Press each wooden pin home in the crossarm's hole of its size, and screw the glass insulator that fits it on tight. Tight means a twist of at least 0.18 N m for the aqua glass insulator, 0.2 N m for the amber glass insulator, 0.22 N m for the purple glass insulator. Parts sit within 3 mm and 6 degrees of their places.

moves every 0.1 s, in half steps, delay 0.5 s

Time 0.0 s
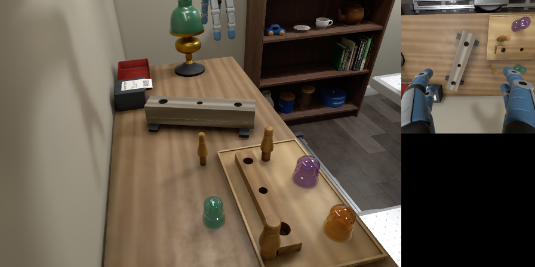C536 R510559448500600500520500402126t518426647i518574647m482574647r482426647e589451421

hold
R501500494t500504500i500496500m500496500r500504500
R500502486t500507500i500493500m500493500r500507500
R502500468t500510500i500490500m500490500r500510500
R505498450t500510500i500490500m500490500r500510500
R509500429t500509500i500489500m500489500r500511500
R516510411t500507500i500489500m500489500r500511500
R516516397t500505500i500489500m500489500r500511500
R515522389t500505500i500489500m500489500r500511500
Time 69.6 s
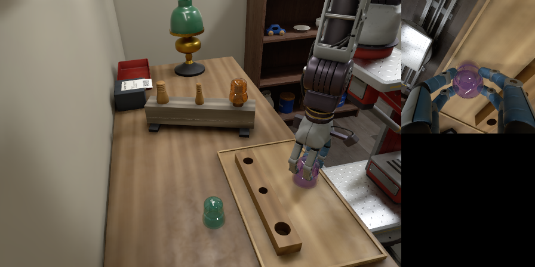C536 R563630386500600500433500426038t519474646i518527645m482525645r482474646e579477408

R430444559500456500500
R421450564500456500500
R417454564502456500500
R413456561502456500500
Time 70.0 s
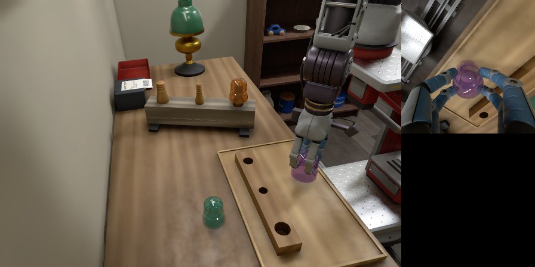C536 R561623388500600500448500415038t519474646i518527645m482525645r482474646e580471414

R413458561502456500500
R415460563500456500500
R415460565500456500500
R414460571500456500500
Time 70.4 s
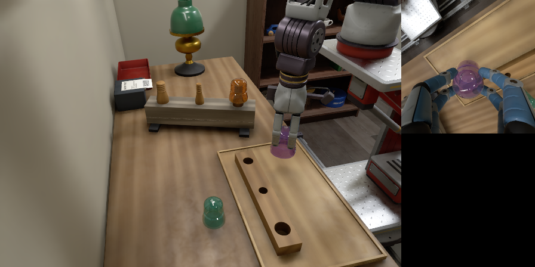C536 R545612401500600499476499403038t519474646i518527645m482525645r482474646e575464428

R414460573502456502500
R414462573502456502500
R412466571502456500500
R410470573500456500500
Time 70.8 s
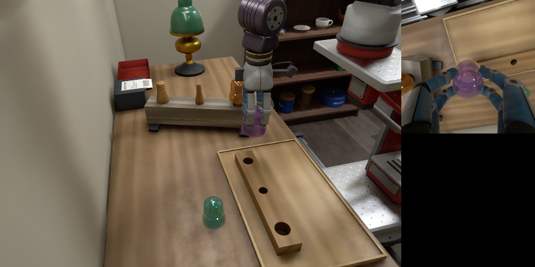C536 R528604413501600499507499400038t519474646i518527645m482525645r482474646e569461440

R408474570500456500500
R410474571500456500500
R410476569502456500500
R412478569502456502500
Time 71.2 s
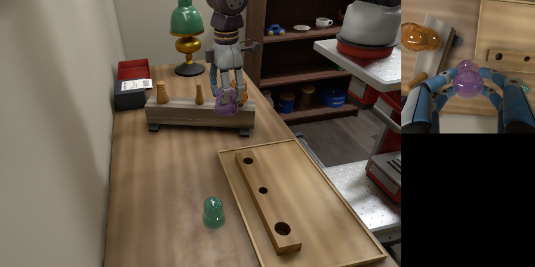C536 R510597428500600500537500407038t519474646i518527645m482525645r482474646e565460451

R410480569500456502500
R408480572500456502500
R410486569500456502500
R424494558502456500500
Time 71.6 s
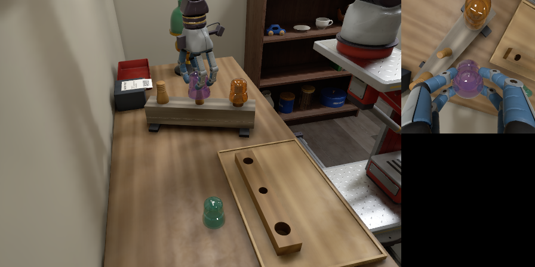C536 R492592443501600500564499423038t519474646i518527645m482525645r482474646e558464459

R444508543502456500500i501463484m501466485r501536484
R466522526500458500500i501463484m501466485r501536484
R484532514500464502500i501463484m501466485r501536484
R495534507500474502500i501463484m501466485r501536484
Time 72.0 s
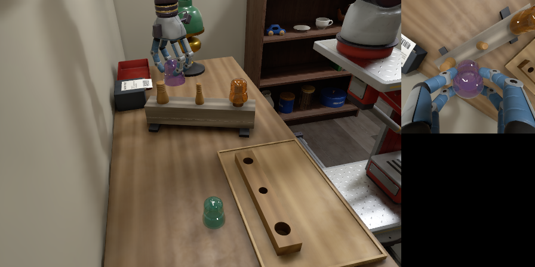C536 R473588457500600500584500446038t519474646i518527645m482525645r482474646e550470467

R501528504500486502500i501463484m501466485r501536484
R502520502i501463484m501466485r501536484
R500510500i501463484m501466485r501536484
Ri502463484m502466485r502536484
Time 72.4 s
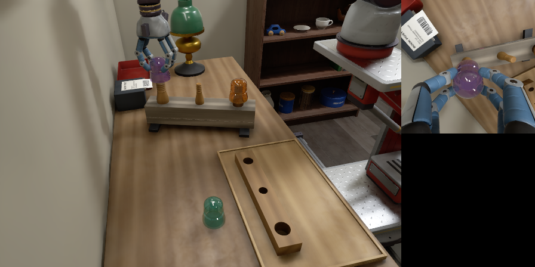C536 R465592463501600500596499472037t519474646i518527645m482525645r482474646e543477470

Ri502463484m502466485r502536484
Ri502463484m502466485r502536484
Ri502463484m502466485r502536484
Rt499523491i502466486m502469487r502533486
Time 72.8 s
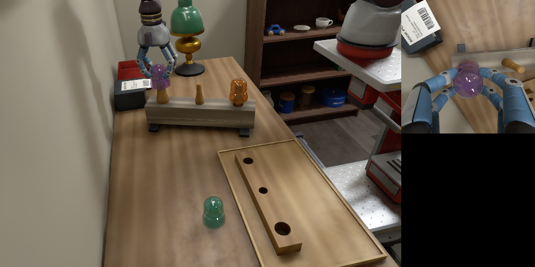C536 R465597464500600500598500479037t519474646i518527645m482525645r482474646e542479470

R502504500t499520493i502470489m502473490r502529489
R502510498t498518494i502473491m502476492r502526491
R502514498t498516495i502475492m502478493r502524492
R500512498t499515496i502477493m502480494r502522493
R500512500t499514496i502478493m502480494r502520494
R500510500i502479494m502481494r502520494
R502510500t499513496i502479494m502482494r502519494
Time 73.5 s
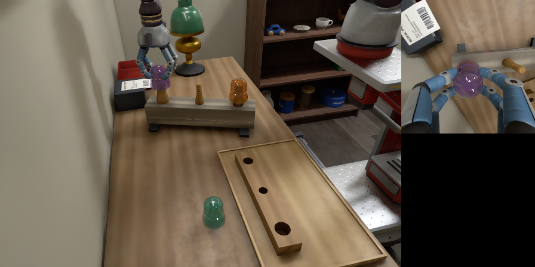C536 R465598464500600500598500478038t519474646i518527646m482525646r482474646e542480470

R502510500500504500500i502480494m502482494r502519494
R502508500500530500500i502480494m502483494r502519494
R502506500500562498500t499513496i502481494m502483495r502519494
R502506500500592498500i502481494m502483495r502518494
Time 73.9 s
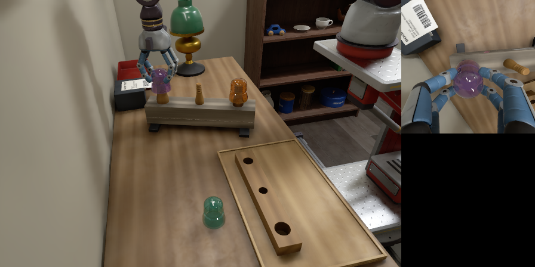C536 R465601463500600500598500478039t519473646i518528646m482526646r482473646e541481470

R502506500500610500500i502481494m502484495r502518494
R502506500500620500500i502481494m502484495r502518494
R500506502500622500500i502481494m502484495r502518494
R500506502498622498500i502482495m502484496r502518495
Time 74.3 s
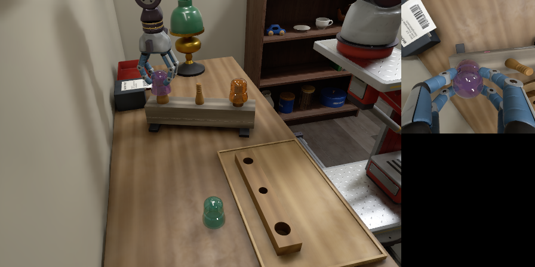C536 R465602464500600500594500466039t518473646i518527646m482526646r482473646e540481470

R500506502498620500500i502481495m502484495r502518495
R502506502500620500500i502481495m502483495r502518495
R502506502500622500500i502481495m502483495r502518495
R502506502500622500500i502481495m502483495r502518495
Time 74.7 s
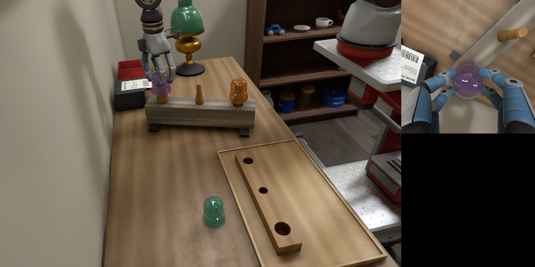C536 R465602464500600500545500411039t518473646i518527646m482526646r482473646e540482470

R502506502500622500500i502481495m502483495r502518495
R504506503500620500500i502481494m502483495r502517495
R504506503500622500500i502481494m502483495r502517495
R504506503500622500500i502481494m502483495r502517495
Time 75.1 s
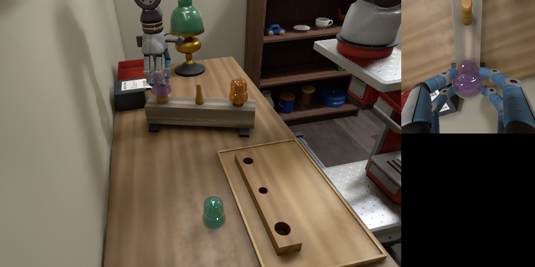C536 R465602464500600500464500407039t518473646i518528646m482526646r482473646e540482470

R502506500500622500500i502481495m502483495r502517495
R502506500500620500500i502481495m502483495r502517495
R502506500500620500500i502481494m502483495r502517495
R502506500500622500500i502481494m502483495r502517495
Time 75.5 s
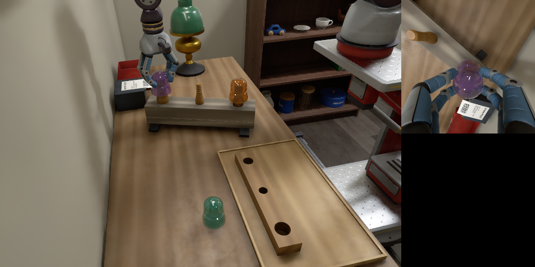C536 R465602464499600500407499464039t518473646i518528646m482526646r482474646e540482470

R502506500500622500500i502481494m502483495r502517495
R502506500500622500500i502481494m502483495r502517495
R502508500500618500500t500509498i502486497m502487497r502513497
R502508500500606500500t500503499i501495499m501496499r501505499
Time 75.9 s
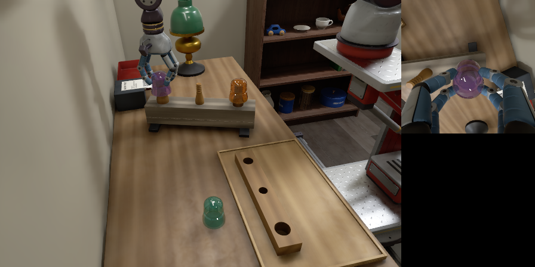C536 R465602464499600500411499545039t518473646i518528646m482526646r482473646e540482470

R502508500500586500500t500499500i500501500m500501500r500499500
R502508500500556500500
R502506500500522500500i500501500m500501500
R502504500500482498500t500499500i500501500m500501500r500499500
